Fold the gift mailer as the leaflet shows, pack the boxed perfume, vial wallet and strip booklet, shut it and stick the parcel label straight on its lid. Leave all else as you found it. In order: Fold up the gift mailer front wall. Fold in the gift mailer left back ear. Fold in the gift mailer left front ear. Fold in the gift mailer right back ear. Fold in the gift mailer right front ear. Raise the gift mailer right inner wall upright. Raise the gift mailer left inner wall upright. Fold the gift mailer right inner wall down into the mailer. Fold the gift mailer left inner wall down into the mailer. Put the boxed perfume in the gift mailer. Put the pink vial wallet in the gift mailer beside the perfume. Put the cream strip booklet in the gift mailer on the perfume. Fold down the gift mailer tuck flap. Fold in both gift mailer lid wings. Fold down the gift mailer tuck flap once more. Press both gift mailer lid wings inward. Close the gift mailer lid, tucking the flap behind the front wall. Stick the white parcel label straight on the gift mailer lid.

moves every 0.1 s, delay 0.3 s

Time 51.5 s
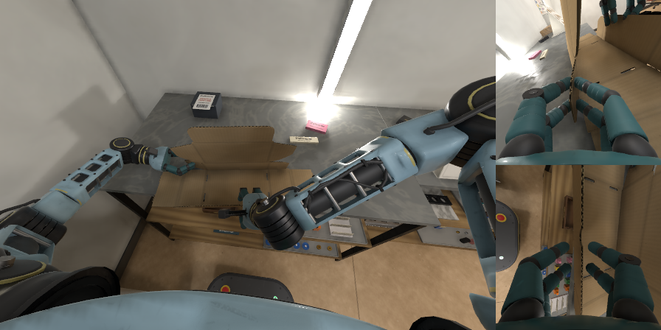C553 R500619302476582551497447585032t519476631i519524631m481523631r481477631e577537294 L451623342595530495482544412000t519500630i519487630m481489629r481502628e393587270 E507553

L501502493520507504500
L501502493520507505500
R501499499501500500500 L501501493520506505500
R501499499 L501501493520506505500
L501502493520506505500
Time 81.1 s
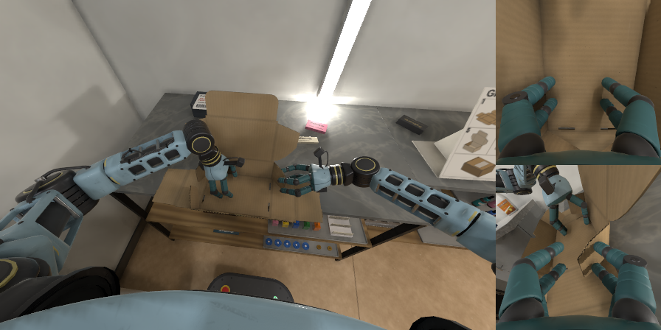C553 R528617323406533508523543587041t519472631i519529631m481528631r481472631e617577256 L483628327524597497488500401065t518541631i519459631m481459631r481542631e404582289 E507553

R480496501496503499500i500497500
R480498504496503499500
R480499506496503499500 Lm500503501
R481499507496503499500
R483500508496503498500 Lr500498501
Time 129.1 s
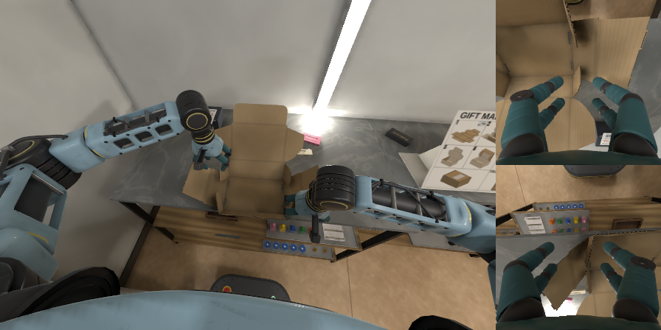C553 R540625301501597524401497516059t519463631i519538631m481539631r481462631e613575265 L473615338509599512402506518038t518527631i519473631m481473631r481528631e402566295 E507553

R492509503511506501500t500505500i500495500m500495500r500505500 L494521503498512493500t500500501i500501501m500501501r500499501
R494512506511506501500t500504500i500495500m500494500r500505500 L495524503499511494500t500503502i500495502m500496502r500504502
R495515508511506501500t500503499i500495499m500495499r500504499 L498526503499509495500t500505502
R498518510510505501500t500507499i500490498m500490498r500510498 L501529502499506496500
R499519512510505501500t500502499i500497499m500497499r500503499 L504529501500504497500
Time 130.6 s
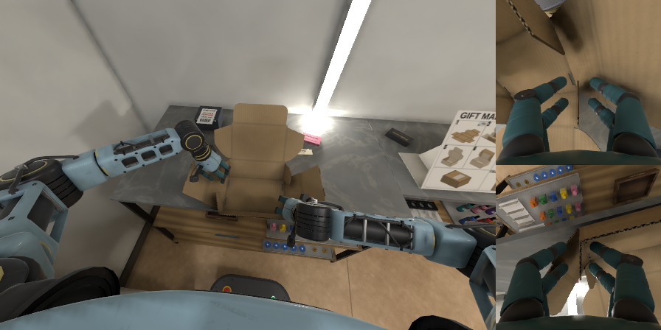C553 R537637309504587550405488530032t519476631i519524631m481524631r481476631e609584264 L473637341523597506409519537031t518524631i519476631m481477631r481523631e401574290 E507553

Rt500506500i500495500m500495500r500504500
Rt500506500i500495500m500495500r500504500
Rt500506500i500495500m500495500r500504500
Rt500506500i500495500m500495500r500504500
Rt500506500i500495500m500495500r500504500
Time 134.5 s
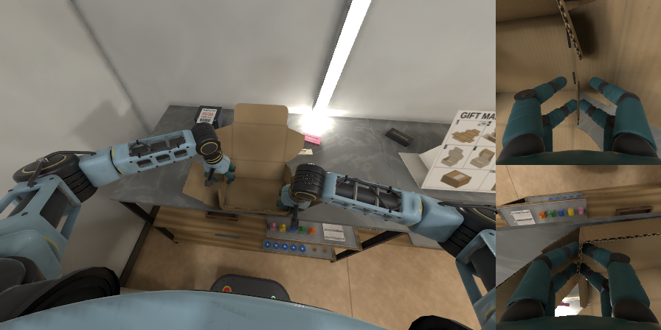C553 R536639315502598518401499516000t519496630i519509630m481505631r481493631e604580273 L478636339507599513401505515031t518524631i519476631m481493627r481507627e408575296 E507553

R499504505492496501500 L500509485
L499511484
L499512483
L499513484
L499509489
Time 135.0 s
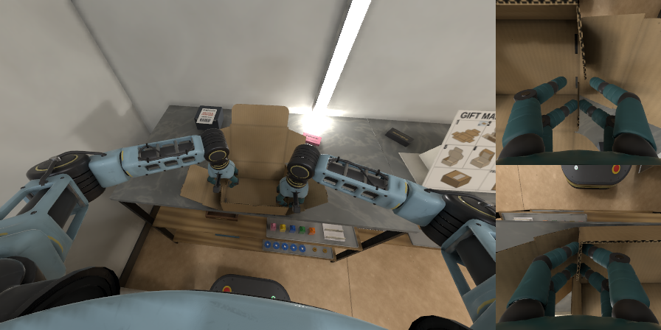C553 R536640318501600500400501507000t519496630i519508630m481505631r481493630e599580277 L479638334501599515400500508031t518524631i519476631m481493627r481507627e409576296 E507553

hold
hold
hold
hold
Lt500487500i500505501
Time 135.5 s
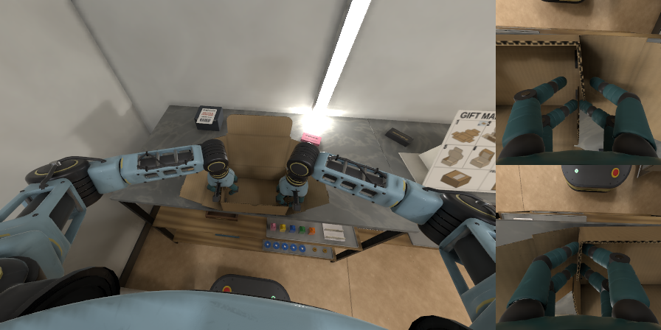C553 R536640318501600499400501506000t519496630i519508630m481505631r481493630e599580277 L479642331501599514400500508031t518524631i519476631m481493627r481507627e408578294 E507553

Lt500482496i500513496
L500500499t500482495
Lt500481492i500513496
Lt501482491i500512495
Lt501483490i500512494
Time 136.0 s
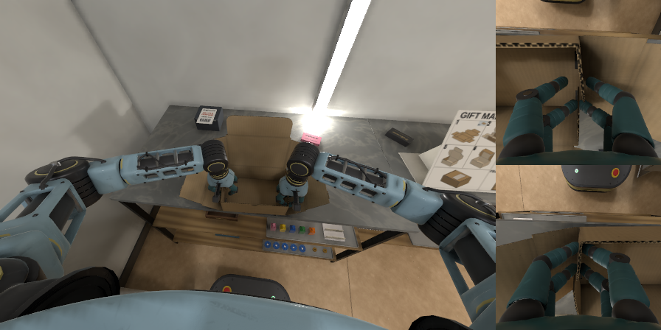C553 R536640318501600499400501506000t519496630i519508630m481505631r481493630e599580277 L479642330501599514400500508011t518511630i519483630m481493627r481507627e408578294 E507553

Rt500519489 Lt501483489i500512494
Lt501483488i500513494
hold
hold
Rt500510494i500479488m500478487r500520488
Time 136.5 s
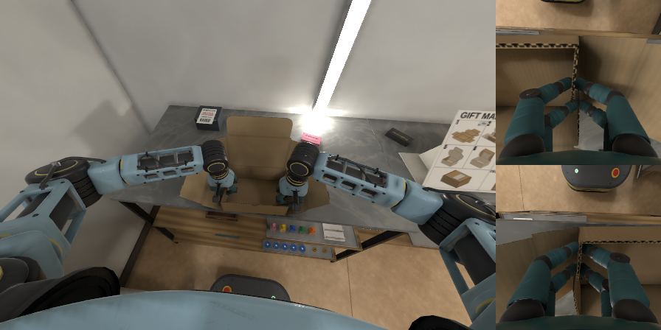C553 R536640318501600499400501506000t519496630i519508630m481505631r481493630e599580277 L479642330501599514400500508000t519499625i519485629m481493627r481507627e408578294 E507553

Rt500489500i500505499m500506500r500495499
Rt500491499i500511502m500511503r500495499
Rt500491499i500513504m500513504r500495499
Rt500496500i500513503m500513503r500493499
Rt500501501i500514503m500514503r500497501
R500499499t500504501i500514502m500514502r500500501
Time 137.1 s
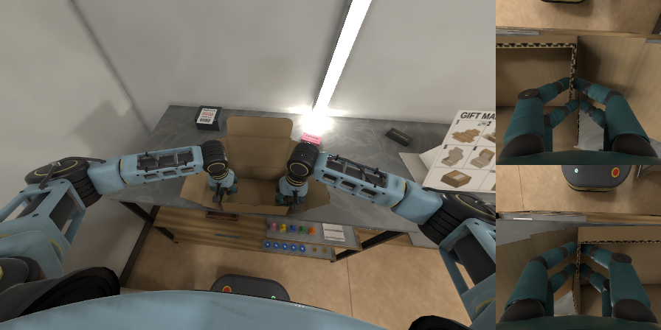C553 R536640318501600499400501507009t519488630i519513630m481511632r481489630e599580277 L479642330501599514400500508000t519498625i519484629m481493627r481507627e408578294 E507553

Ri500513501m500514502
Ri500512500m500513500
Rt500502500i500510499m500511499
Rt500503500i500510499m500510499
Rt500504500i500510498m500510498
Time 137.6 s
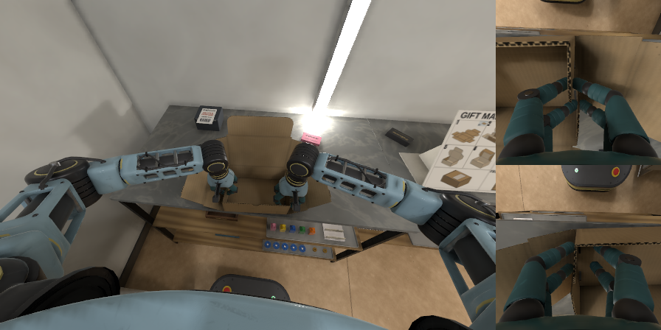C553 R536640318501600500400501507029t519489630i519534634m481532636r481486630e599580277 L479642330501599514400500508000t520497624i519484629m481493627r481507627e408578294 E507553

Rt500504500i500510498m500511498
Ri500510498m500510498
Rt500502499i500509498m500510498
R502491500500500501500t500500498
R505475501500500503500t500498498e509487500
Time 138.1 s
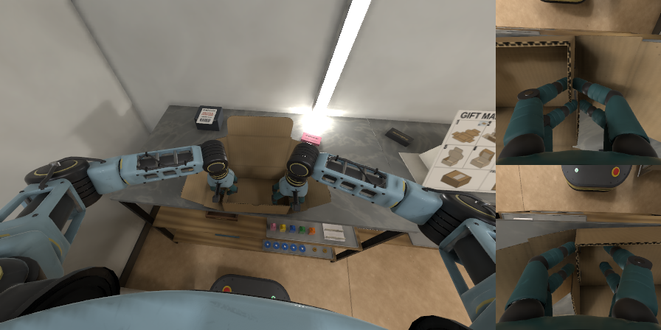C553 R536640318501600500400501507039t519491631i519547632m481545634r481487630e599580277 L479642330501599514400500508000t520497624i519484629m481493627r481507627e408578294 E507553

R513461502501500506500t500496498
R522453502501500511500t500496500
R533455503501501515500t500498502
R542461504501500519500t500499502m500501499
R549470504501500522500t500499501
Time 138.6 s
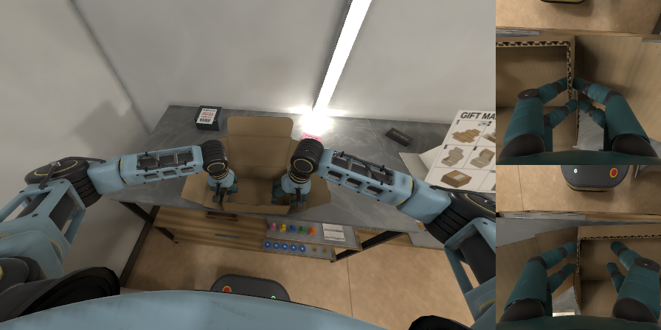C553 R538633319497600500400497507048t519489629i519554631m481553632r481487630e604576275 L479642330502599514400500508000t520497624i519484629m481493627r481507627e408578294 E507553

R553478504502500524500
R555487503502500524500t500499500
R555494503502500524500r500500501
R554500502502500524500
R554505502503501524500
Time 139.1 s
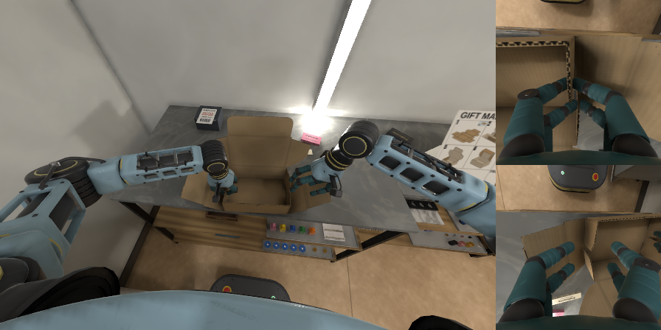C553 R553620320471596501405471507051t519487631i519554631m481554631r481487630e619570258 L479642330502599514400500508000t520497624i519484629m481493627r481507627e408578294 E507553

R552510502503501524500
R550514502503501524500
R544522502503501524500
R537532502503500524500 L499500499
R523542502503500523500
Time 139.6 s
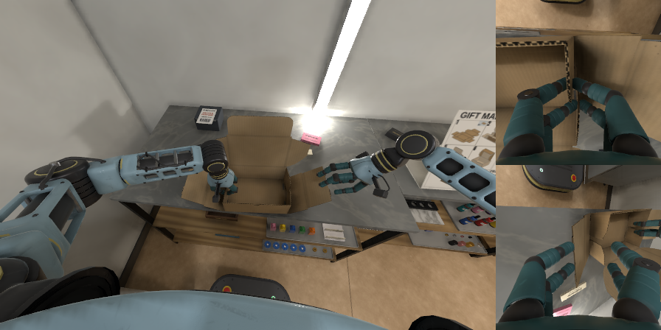C553 R573621322442581503419442506051t519487631i519554631m481554631r481487631e624568245 L479642330501599514400500508000t520497624i519484629m481493627r481507627e408578294 E507553

R507549502503500523500e482534518
R496544501502501519500
R493530500
hold
hold
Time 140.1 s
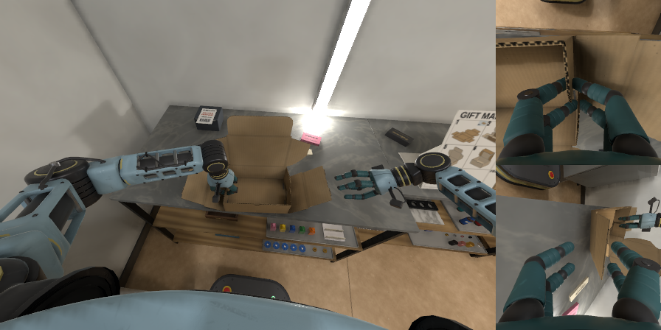C553 R583634323419558505442419504051t519487631i519554631m481554631r481487631e620577249 L479642330501599514400500508000t520497624i519484629m481493627r481507627e407578294 E507553

hold
hold
hold
hold
hold
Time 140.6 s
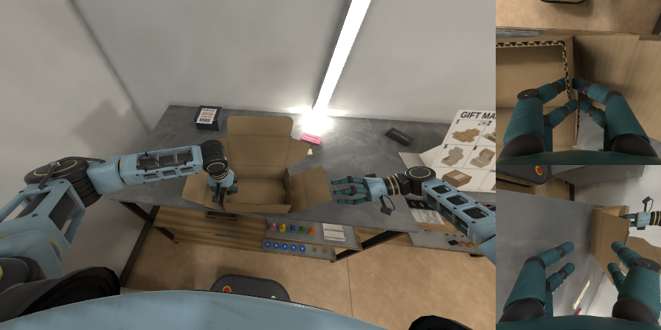C553 R582640323415552506448415504051t519487631i519554631m481554631r481487631e618580250 L479642330501599514400500508000t520497624i519484629m481493627r481507627e408578294 E507553

R499499500
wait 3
R494503505500498500500
R488507510500496500500
R482511511
R477512509500497500500
R476506505
R475497503500499498500
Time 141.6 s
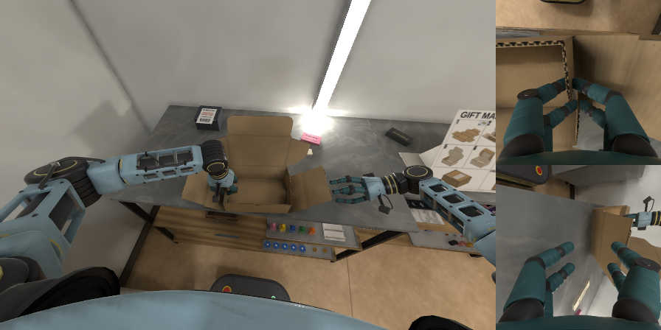C553 R580641325415552504448415503051t519487631i519554631m481554631r481487631e616582254 L479642330501599514400500508000t520497624i519484629m481493627r481507627e407578294 E507553

R476488502
R475482501500500497500
R475480501501500497500
R474481500500500497500
R473483500500500497500
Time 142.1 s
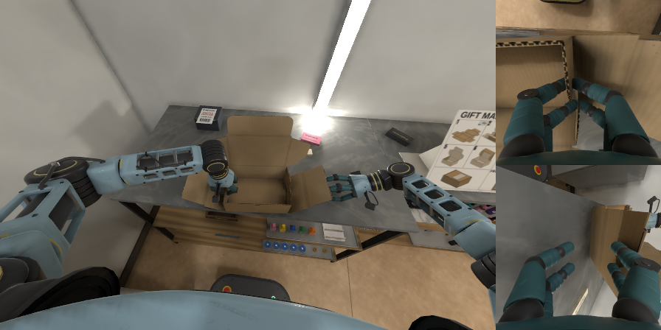C553 R571641327415553502447415502051t519487631i519554631m481554631r481487631e615583255 L479642330501599514400500508000t520497624i519484629m481493627r481507627e408578294 E507553

R472484500500500497500
R471485500500500497500
R471487500500500497500
R471489500500500497500e499495506
R470491500500500497500m500501500
